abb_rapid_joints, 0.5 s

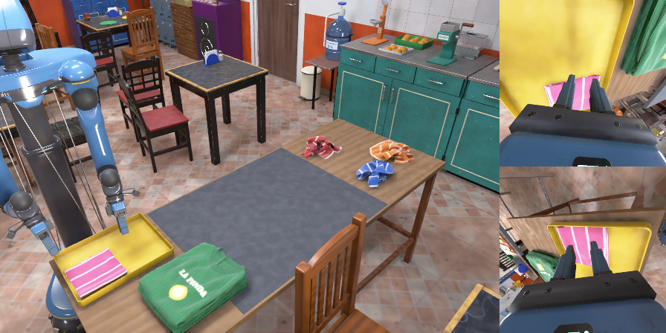R joints -6 -2 130 3 -97 -85, 488 -159 931, 50 11 -86, -86 -1 -51, 30. L joints -13 11 114 2 -100 -84, 545 100 918, 40 -12 -91, 90 -11 42, 30. Torso joints 657. Base. Camera 1776 -199 1981, -65 51 -56, 64 77 -3
T_ROB_R: MoveAbsJ [-6.3,-2.1,129.7,3.1,-96.7,-84.5], vmax, fine, tool0;
T_ROB_R: g_MoveTo 29.9;
T_ROB_L: MoveAbsJ [-13.2,10.6,113.8,1.6,-99.6,-84.1], vmax, fine, tool0;
T_ROB_L: g_MoveTo 30.0;
Set_torso [657.4];
Set_base [0.0,0.0,0.0];

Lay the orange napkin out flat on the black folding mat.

T_ROB_R: MoveAbsJ [-4.3,2.3,128.6,-0.4,-104.2,-86.5], vmax, fine, tool0;
T_ROB_L: MoveAbsJ [-2.8,21.3,100.8,1.8,-106.8,-99.5], vmax, fine, tool0;
